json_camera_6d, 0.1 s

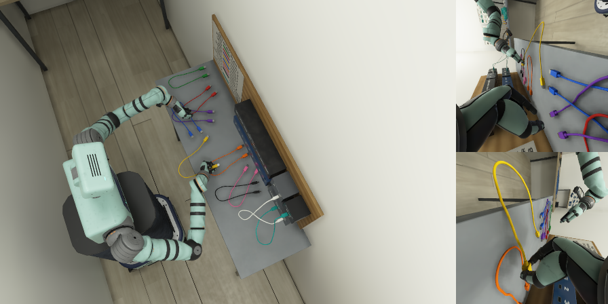R -73 77 1768, 63 -1 77, -40 -86 32, 3, tips 13 29 104, 13 51 105, 6 38 52. L -196 -206 1816, 61 -6 79, -47 -83 30, 7, tips 12 -25 104, 13 -53 105, 5 -36 62. Base. Camera 2576, 2 -35 -94
{"right": {"position": [-0.073, 0.077, 1.768], "rotation": [-0.659, 0.513, 0.550, -0.404, -0.858, 0.317], "gripper": 0.003, "thumb": [0.013, 0.029, 0.104], "index": [0.013, 0.051, 0.105], "middle": [0.006, 0.038, 0.052]}, "left": {"position": [-0.196, -0.206, 1.816], "rotation": [-0.638, 0.557, 0.531, -0.471, -0.828, 0.304], "gripper": 0.007, "thumb": [0.012, -0.025, 0.104], "index": [0.013, -0.053, 0.105], "middle": [0.005, -0.036, 0.062]}, "base": [0.000, 0.000, 0.000]}

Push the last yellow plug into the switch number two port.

{"right": {"position": [-0.073, 0.077, 1.768], "rotation": [-0.659, 0.513, 0.550, -0.404, -0.858, 0.316], "gripper": 0.000, "thumb": [0.014, 0.040, 0.100], "index": [0.015, 0.040, 0.101], "middle": [0.006, 0.038, 0.052]}, "left": {"position": [-0.177, -0.165, 1.815], "rotation": [-0.586, 0.637, 0.502, -0.589, -0.760, 0.276], "gripper": 0.016, "thumb": [0.012, -0.019, 0.104], "index": [0.012, -0.059, 0.105], "middle": [0.005, -0.036, 0.062]}, "base": [0.000, 0.000, 0.000]}
